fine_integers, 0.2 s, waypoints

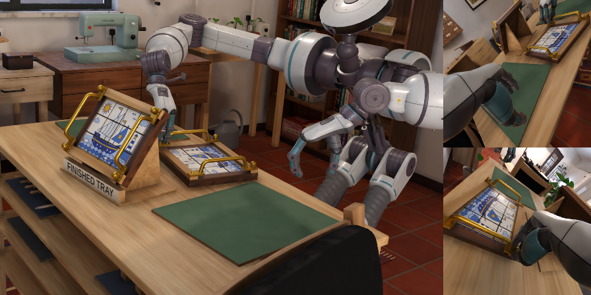R 726 -306 67, 10 0 -100, 48 88 5, 11, tips 21 40 153, 30 69 154, 5 73 155. L 678 257 121, 0 0 -100, -71 70 0, 66, tips 21 -15 153, 30 -101 155, 5 -101 154. Base. Camera 1997 1104 693, -70 -63 -32, -69 72 8
72624,-30648,6691,7527,29505,371,1062,2093,3996,15346,3040,6892,15385,496,7304,15547,67849,25736,12105,-12169,28936,-32,6586,2096,-1476,15315,3020,-10129,15481,549,-10074,15439,0,0,0

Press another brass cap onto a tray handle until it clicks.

72613,-30655,6627,7528,29511,364,2869,2093,3176,15346,2938,8270,15436,546,8336,15494,67869,25733,12081,-12168,28937,-32,6588,2092,-1488,15316,3019,-10147,15482,551,-9999,15436,-11,0,0
